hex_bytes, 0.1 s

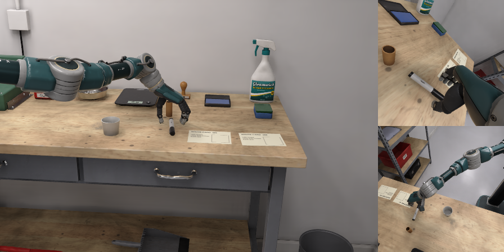R -47 520 1347, -1 100 0, 99 1 16, 57, tips 14 11 124, 21 83 126, 4 83 125, -12 83 122, -27 86 109. Camera 567, 1 37 93, 100 -3 0

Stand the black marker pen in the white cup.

8068078008007FB81168B800800800800800800800800800800800800800800800
